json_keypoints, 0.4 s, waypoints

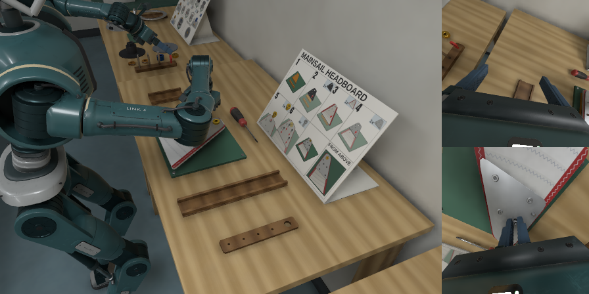R 470 -9 896, 0 1 -100, -69 73 1, 10. L 446 365 1030, 70 11 -71, 15 -99 0, 110. Base. Camera 168 -885 1541, 30 71 -63, 92 -39 0
{"right": {"points": [470.5, -10.3, 1016.4, 480.2, -20.0, 896.3, 459.8, 1.5, 896.6]}, "left": {"points": [362.0, 352.3, 1114.9, 455.4, 301.0, 1029.8, 435.7, 429.0, 1029.5]}, "base": [0.0, 0.0, 0.000]}

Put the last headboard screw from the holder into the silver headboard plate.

{"right": {"points": [470.0, -10.6, 1011.3, 476.4, -16.8, 891.2, 462.6, -2.3, 891.4]}, "left": {"points": [361.8, 352.3, 1115.3, 455.2, 301.0, 1030.2, 435.5, 429.0, 1029.9]}, "base": [0.2, 0.4, -0.001]}
